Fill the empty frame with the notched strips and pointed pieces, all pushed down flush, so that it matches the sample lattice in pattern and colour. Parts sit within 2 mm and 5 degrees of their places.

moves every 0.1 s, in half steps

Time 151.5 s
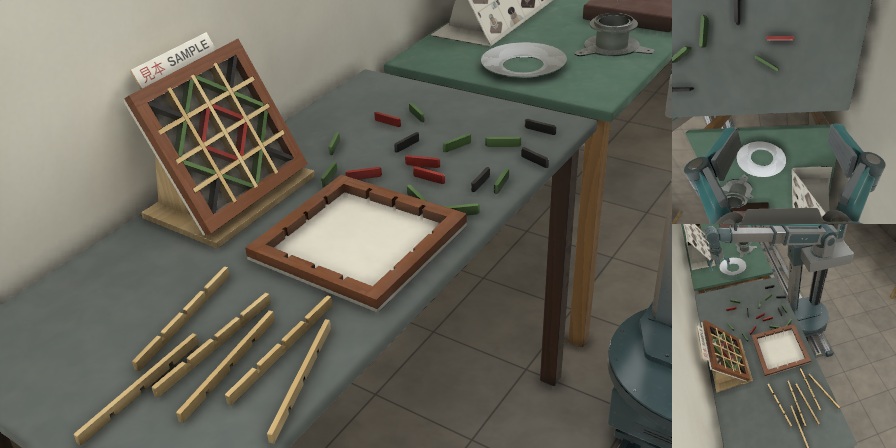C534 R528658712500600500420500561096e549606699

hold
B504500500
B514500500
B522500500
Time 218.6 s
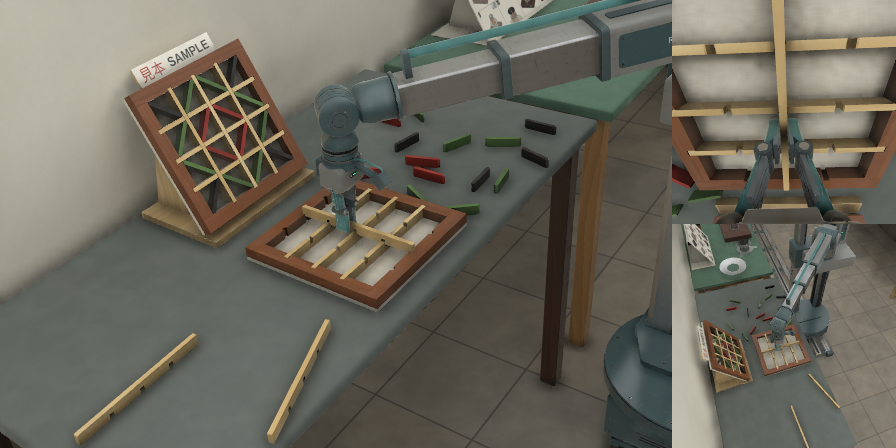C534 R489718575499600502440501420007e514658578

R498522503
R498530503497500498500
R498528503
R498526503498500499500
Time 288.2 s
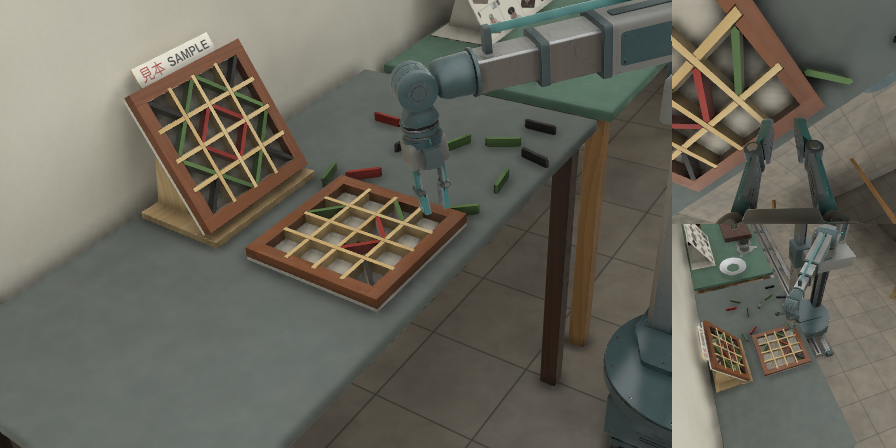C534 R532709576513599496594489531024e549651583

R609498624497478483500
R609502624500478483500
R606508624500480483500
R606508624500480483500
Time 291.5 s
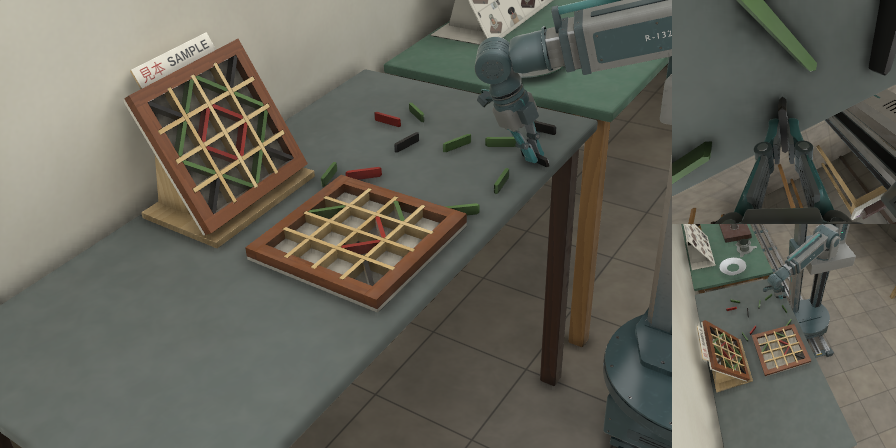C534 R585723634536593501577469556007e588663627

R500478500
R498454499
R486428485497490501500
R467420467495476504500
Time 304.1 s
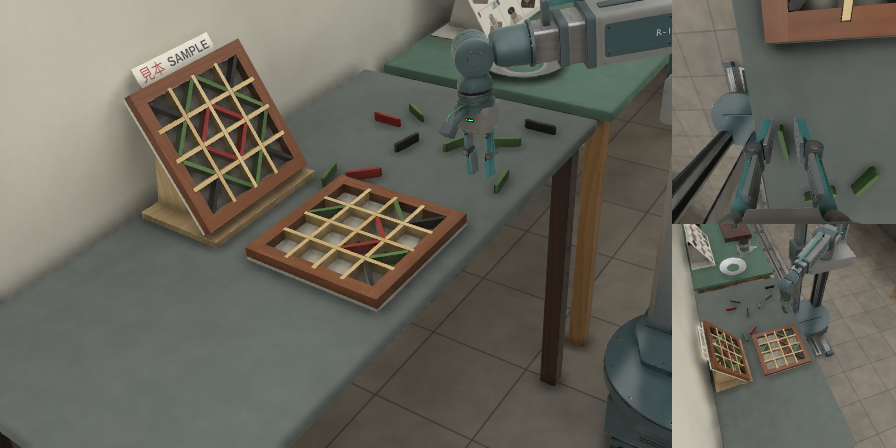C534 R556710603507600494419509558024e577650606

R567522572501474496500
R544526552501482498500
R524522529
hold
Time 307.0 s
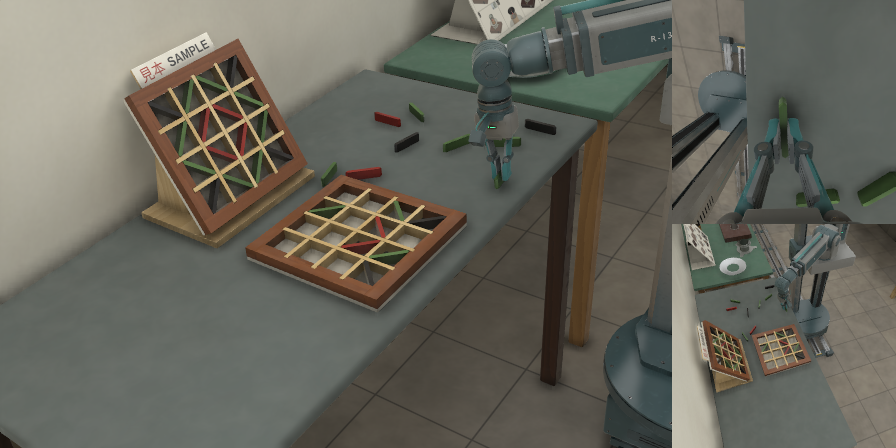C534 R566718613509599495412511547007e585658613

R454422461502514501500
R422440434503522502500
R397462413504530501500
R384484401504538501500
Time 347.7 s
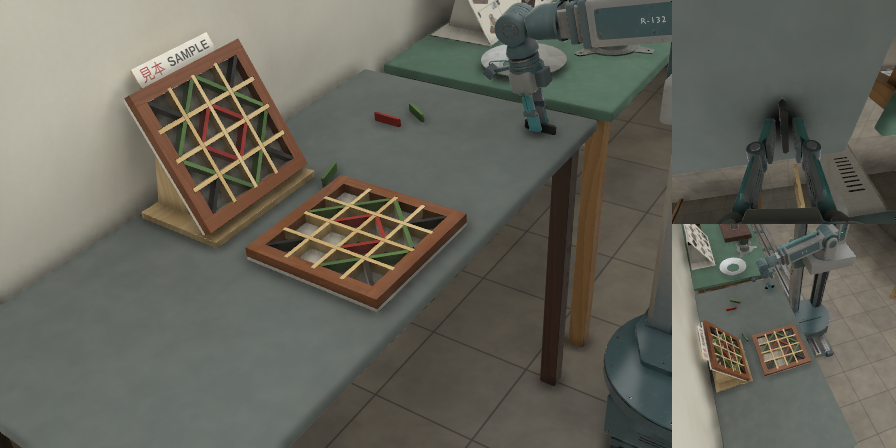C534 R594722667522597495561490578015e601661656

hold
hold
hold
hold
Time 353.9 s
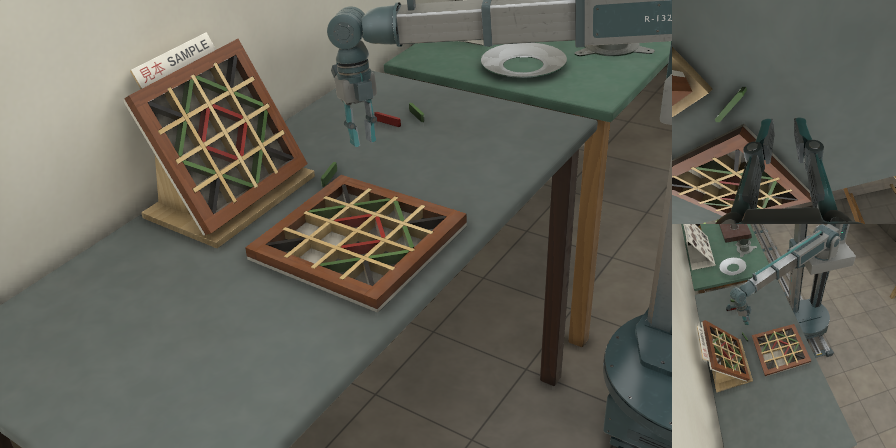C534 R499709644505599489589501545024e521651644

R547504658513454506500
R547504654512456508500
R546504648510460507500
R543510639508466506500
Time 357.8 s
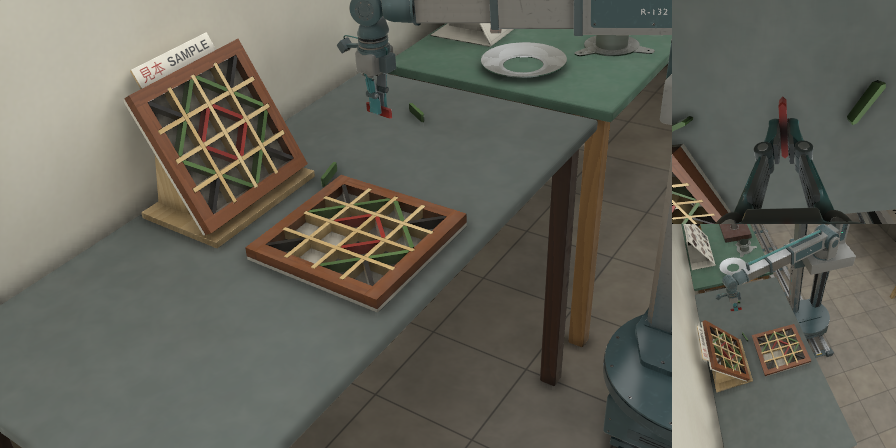C534 R507708669501600500571500570007e530649660

R458500328497532498500
R455500329497534498500
R457502330495534497500
R459506331494536498500
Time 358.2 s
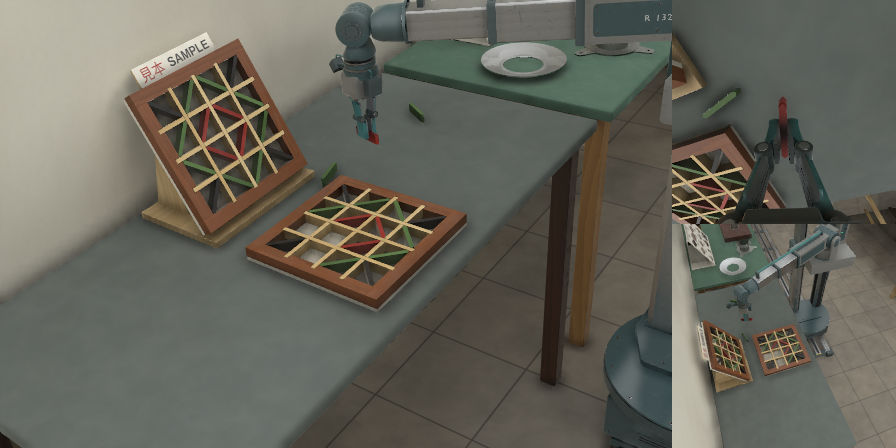C534 R500708641502600498583500556007e523649637

R460506329494536498500
R460506329496536499500
R458504328496536499500
R458504328496534499500
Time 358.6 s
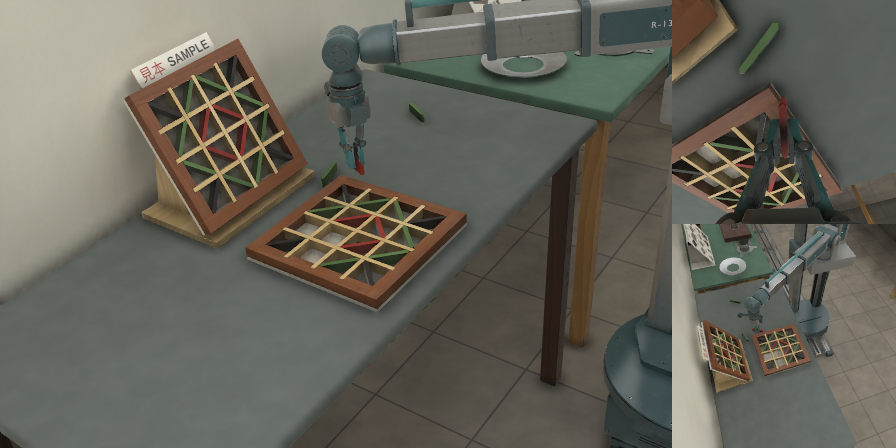C534 R493709614502600495593500538007e517650615

R458504328496532499500
R459504331496530499500
R459512344496526499500
R462518365496520499500
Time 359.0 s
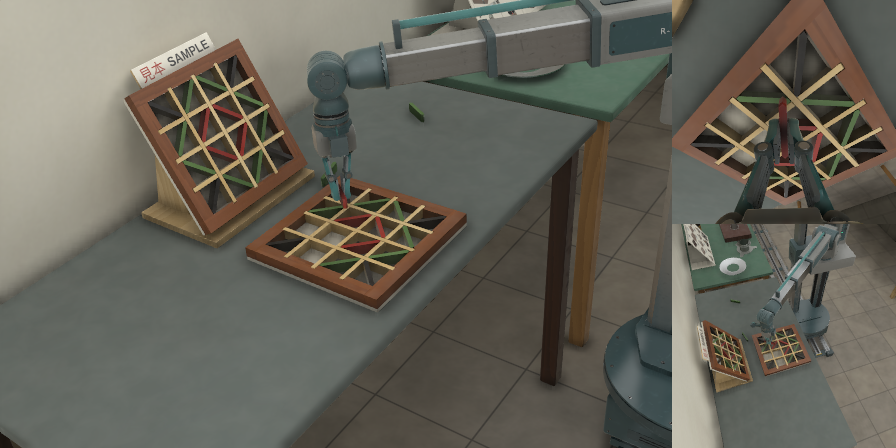C534 R486710586502600493598500521007e510651592

R469526396497514501500
R478528429497510501500
R488520460
hold
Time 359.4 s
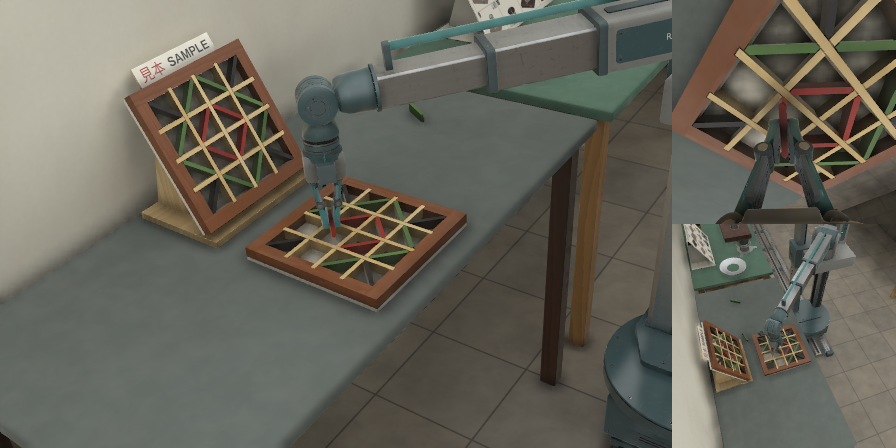C534 R482714572501600492599500514007e506655580

R497504493
hold
hold
R500500500
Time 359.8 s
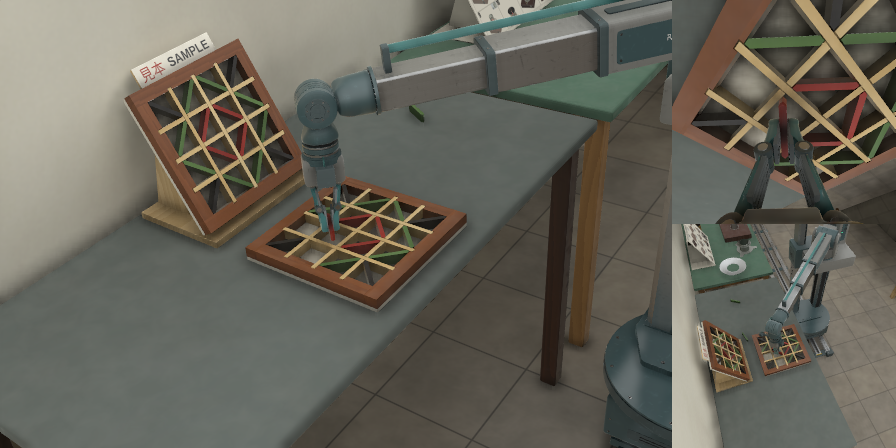C534 R482714571501600491599500514007e506655580

R503502499
R506508499
R506512499
R502512504
R501510506504500501500
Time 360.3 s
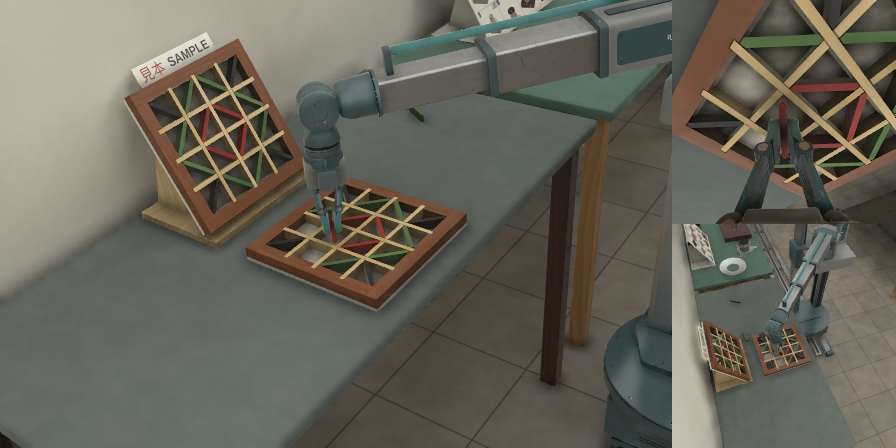C534 R483716571501600491599500514007e507656580

R499510504512500501500
R502514501515500503500
R504522498513500502500
R504528498509500501500
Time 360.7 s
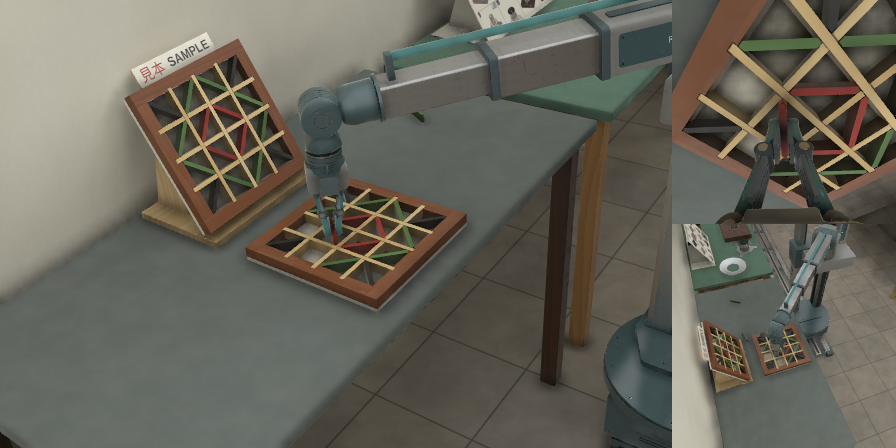C534 R483718571500600498599500514007e507658577

R504528498506500499500
R502520497
R501512498
hold
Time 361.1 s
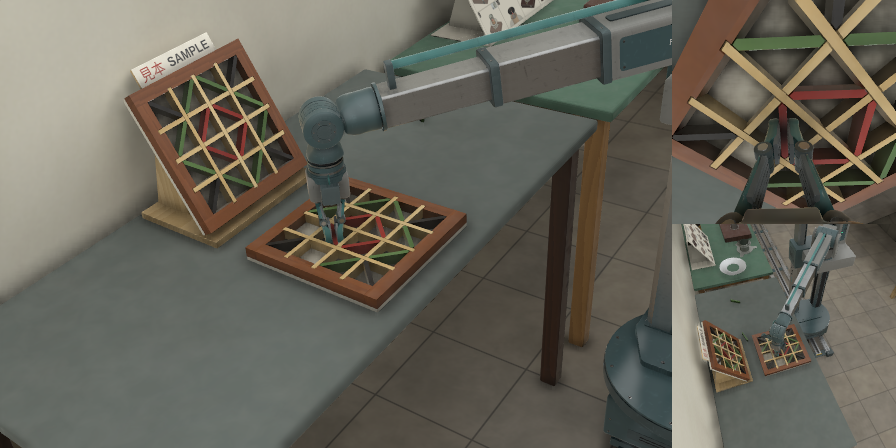C534 R483721571500600501599500514007e507661575

hold
R503506499498500499515
R503506499498500499509
hold
hold
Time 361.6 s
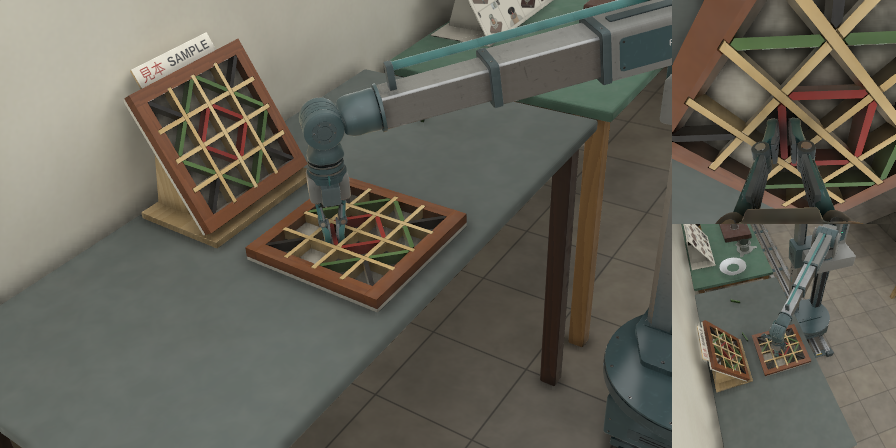C534 R483722571500600500599500514016e508661575

hold
hold
R498486499
R499464497
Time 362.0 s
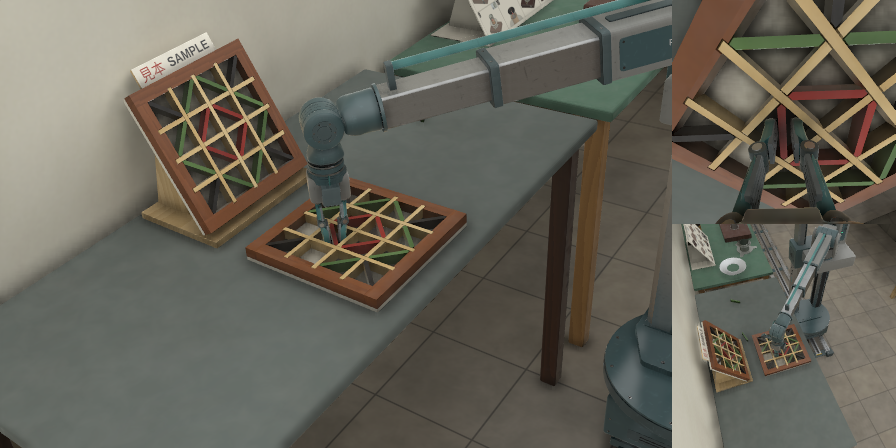C534 R483721571500600500599500514016e507661575

R504442512500500500508
R514432539500498500500
R528444580
R544466613500496500500
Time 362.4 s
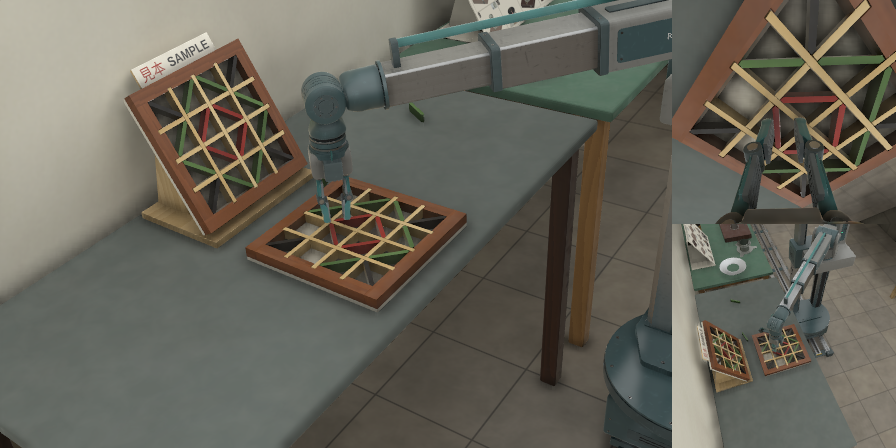C534 R486711578500600500599500515024e509653580

R553486638500494500500
R556496655500492500500
R557500661500492500500
R560500660502492501500
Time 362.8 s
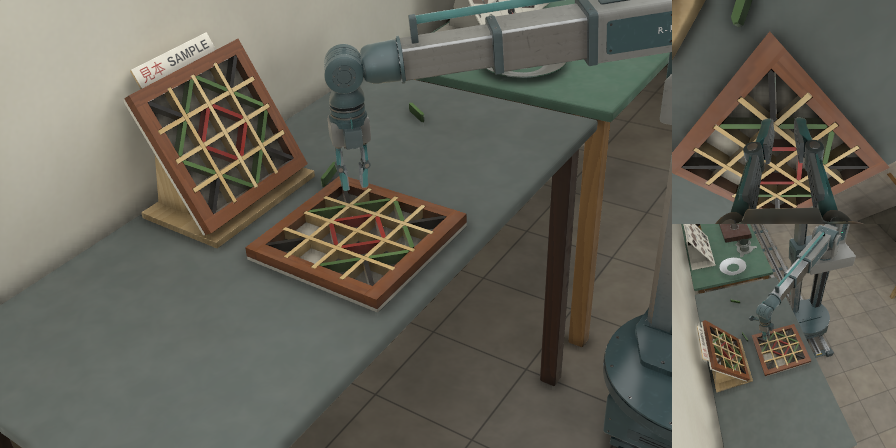C534 R495710603500600499598500519024e518651600

R564502658502492501500
R565502659503490499500
R562500661501490498500
R558498663501490498500
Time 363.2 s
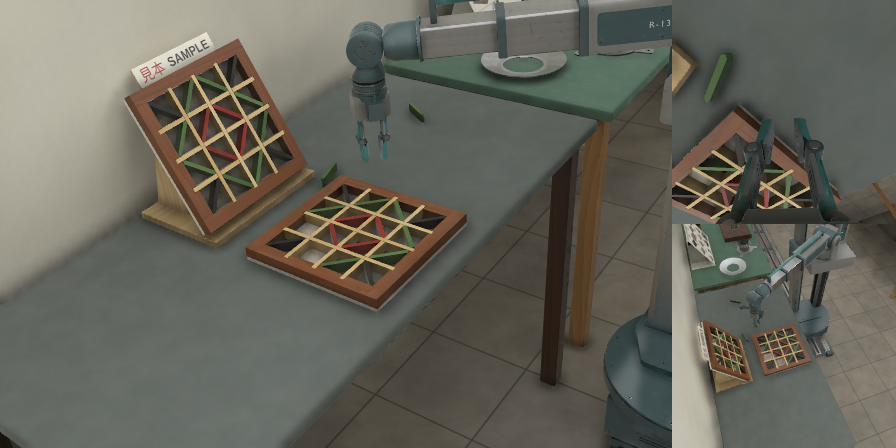C534 R505710629500600500597500524024e529651622

R553496663500492500500
R553494663500492500500
R553496663500492500500
R555498659503490499500
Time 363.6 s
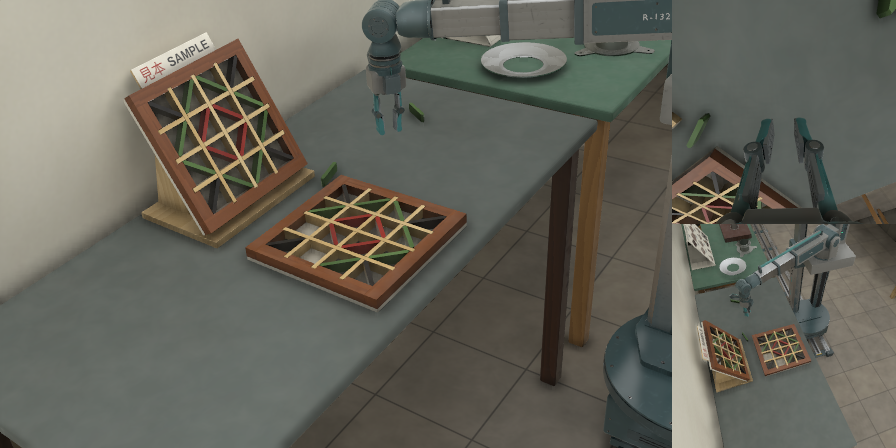C534 R514709655500600499596501528024e537651645

R558502659503492499500
R559506657503492499500
R557510653501494498500
R552516643500494500500
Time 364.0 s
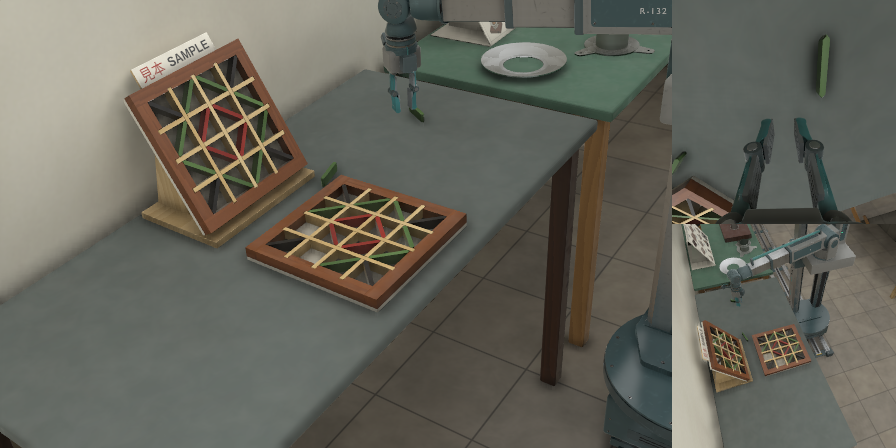C534 R523710680500600500595500533024e545651667

R545522618
R537528588502496501500
R525526556
R514518529
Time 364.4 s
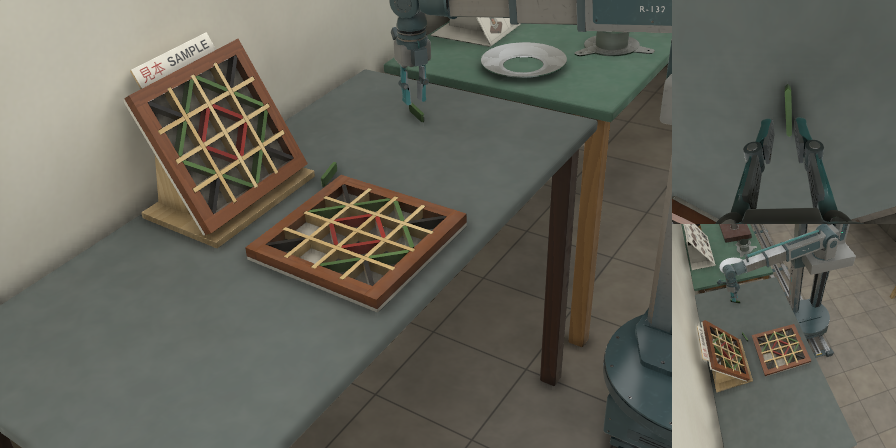C534 R529715695499600500594501535024e550655681

R506508512501500498500
R502502504
hold
hold
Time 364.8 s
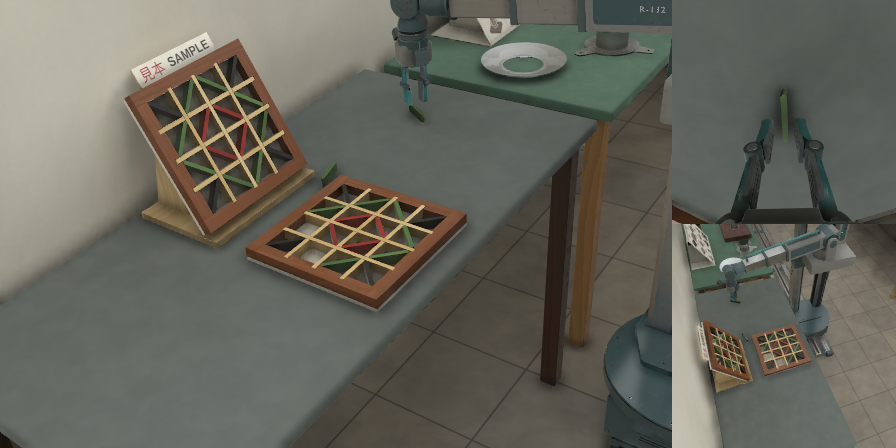C534 R530715696500600500594500535024e551655682

R500514500
R501528498
R500540500
R500540500
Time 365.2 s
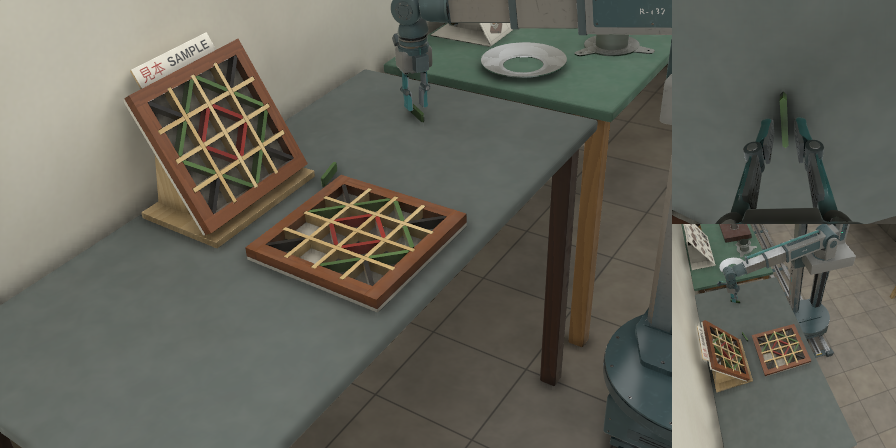C534 R530719695500600500594500535024e551658682

R500530500
hold
hold
R500500500500498500476
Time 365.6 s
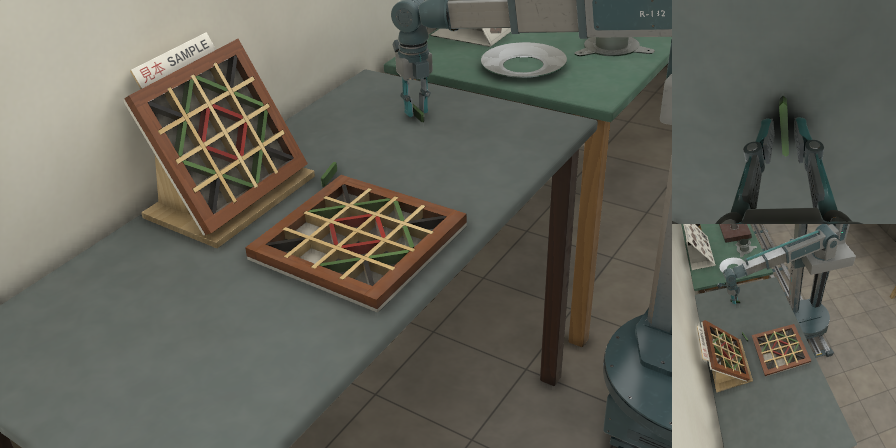C534 R530722695500600500594500535024e551662682

hold
hold
hold
hold
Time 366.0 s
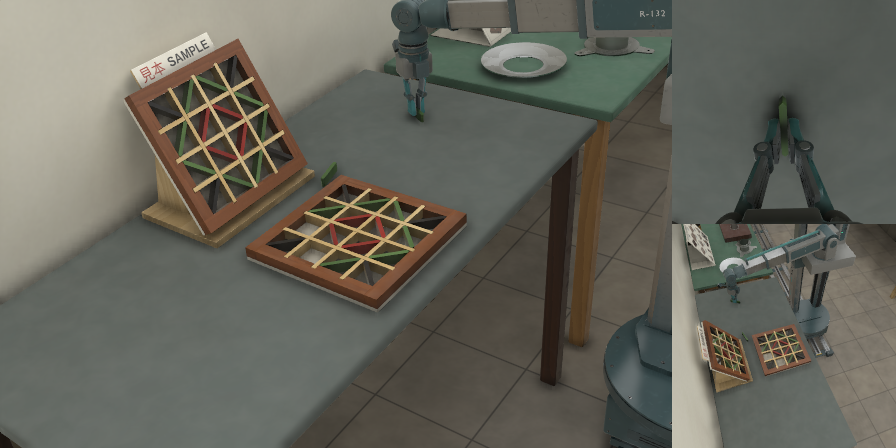C534 R530722696500600500594500535008e551662682

hold
hold
hold
hold
hold
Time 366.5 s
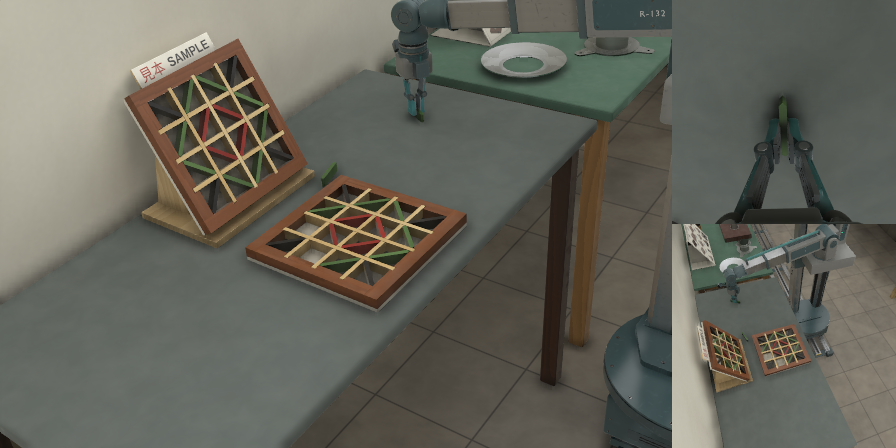C534 R530722696500600500594500535007e551662682

R499476502
R497450498
R486424474500502500500
R472418445
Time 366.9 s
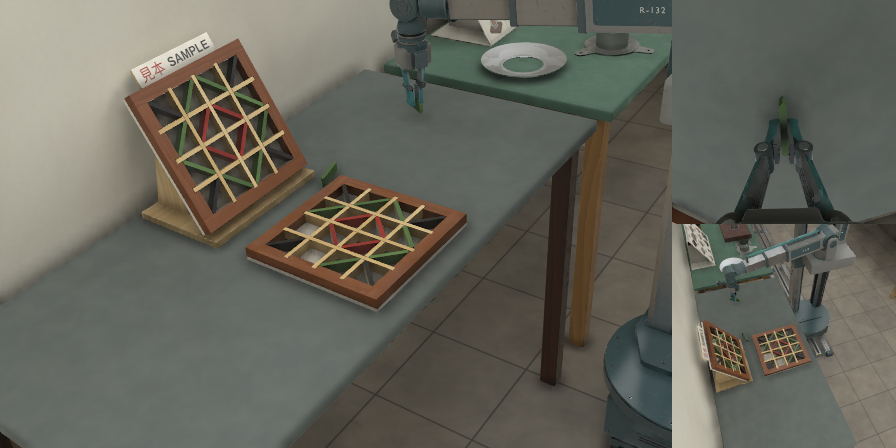C534 R529714694500600500594500535007e550656682

R454434408498504499500
R441458382498506499500
R431482360496508499500
R426496350496508499500
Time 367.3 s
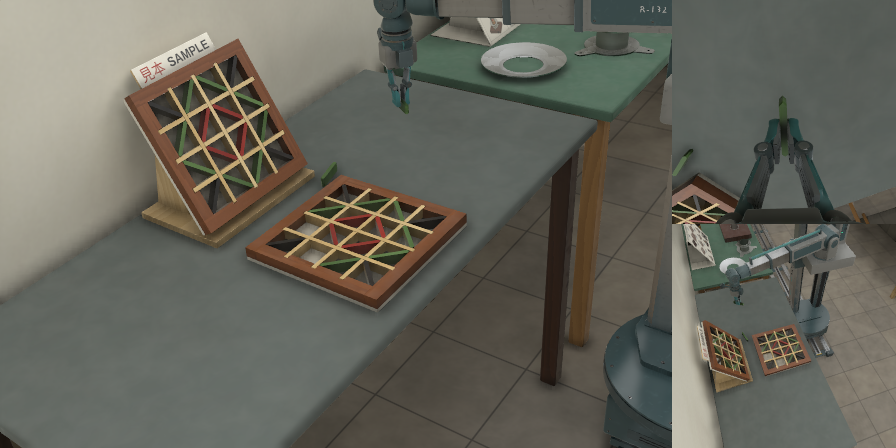C534 R519707675501600499595500532007e543649668

R425500344496508499500
R425500344496508499500
R427502345496508499500
R427504348496510499500
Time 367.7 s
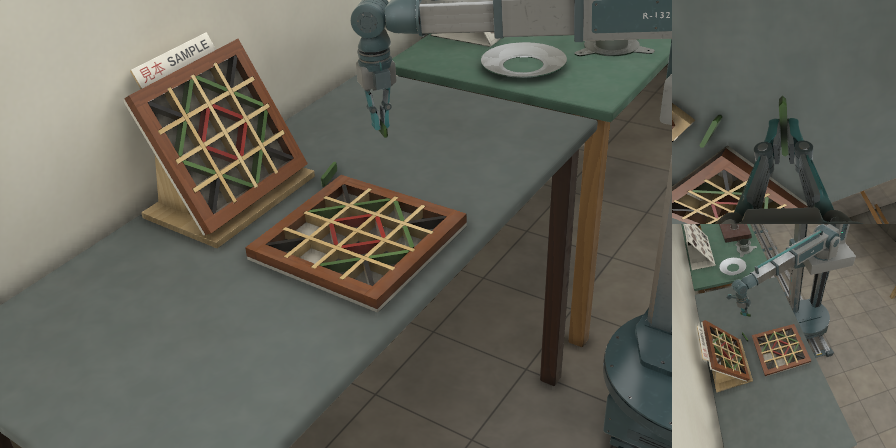C534 R507707650501600497596500527007e531649647

R425504351496510499500
R421504354496510499500
R419500357496510499500
R419498357494510501500
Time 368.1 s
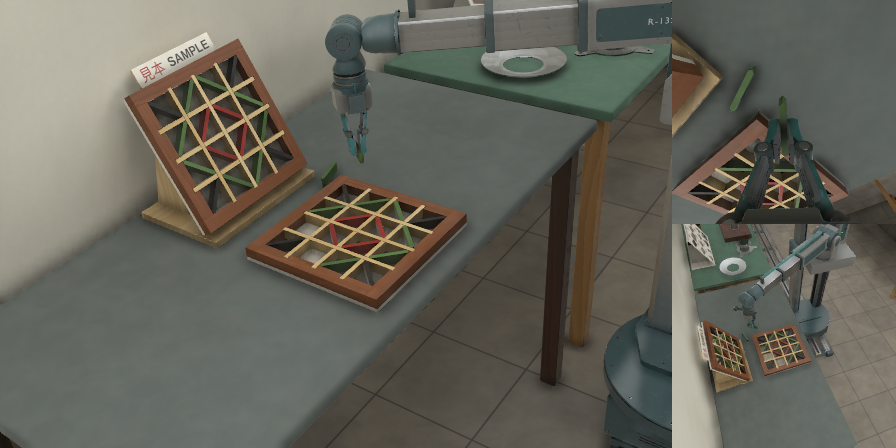C534 R494708626502600495598499522007e519649628

R420496355494508501500
R422498352494508501500
R423500347496508499500
R424502349496508499500
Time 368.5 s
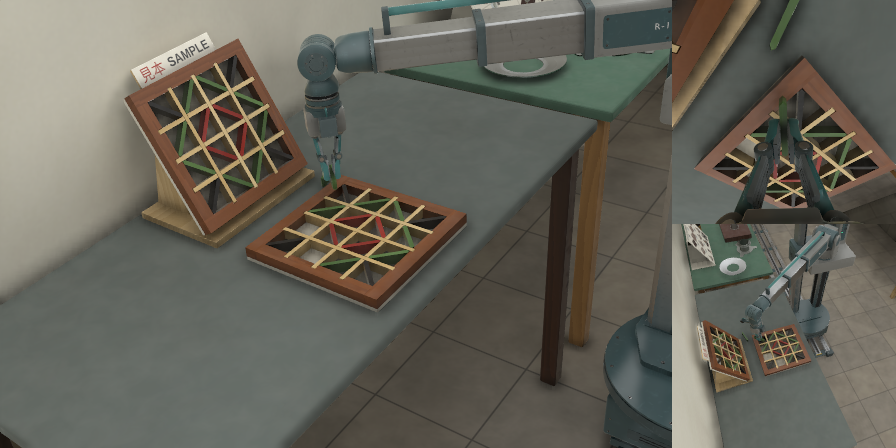C534 R481708602502600493599500517007e507649608

R431508360497506501500
R441516377497506501500
R457524407
R472528435
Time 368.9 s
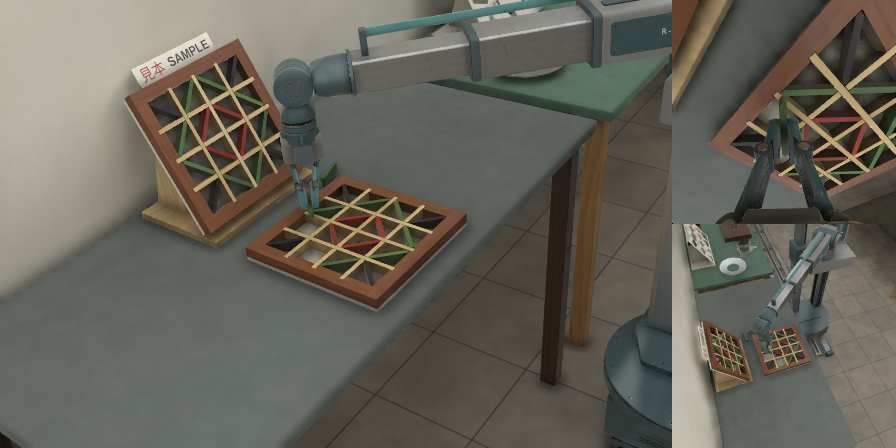C534 R472710583501600492599500514007e496651591

R484522463
hold
hold
hold
hold
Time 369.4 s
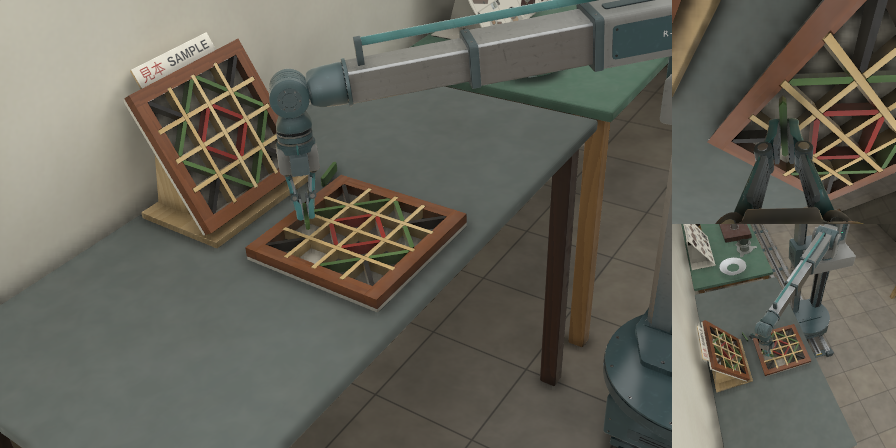C534 R470712580501600492599500514007e495654587

R499512502
R499520504
R500522507
R499514509
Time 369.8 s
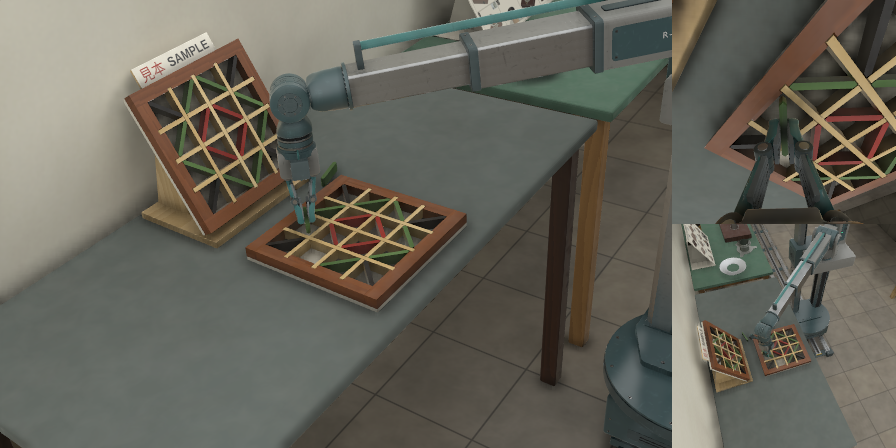C534 R470715580501600492599500514007e494656587

R498510506506500502500
R499510502513500502500
R501518496515500503500
R501524496513500502500
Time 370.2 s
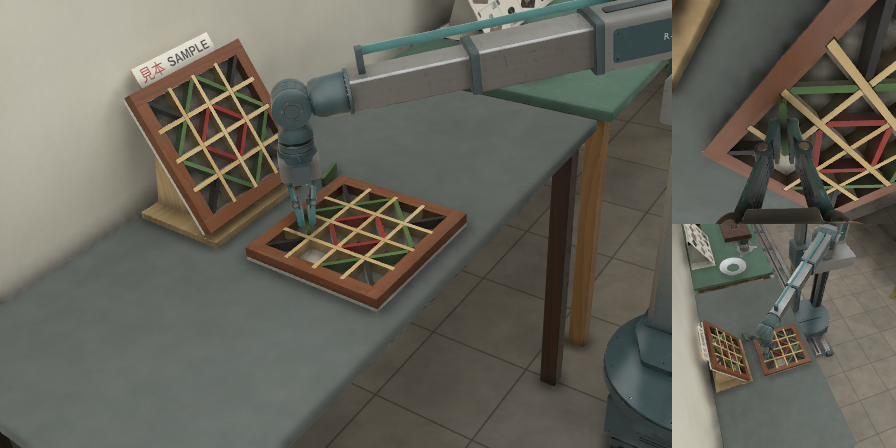C534 R470717580500600498599500514007e495657585

R501528496
R501524498
R501516498
R500508500
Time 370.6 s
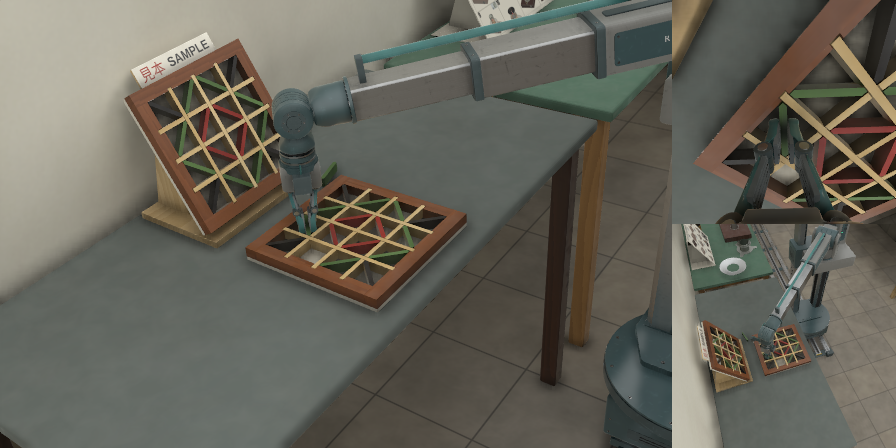C534 R470720580500600500599500514007e495660583

hold
hold
R500506500500500500514
R500506500500500500509
hold
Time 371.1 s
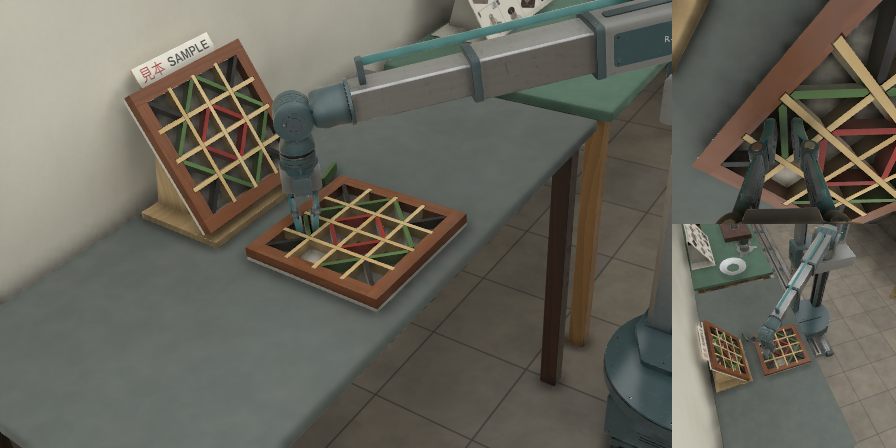C534 R470721580500600500599500514021e495661583

hold
R500486500
R498466499
R501448513500504500508
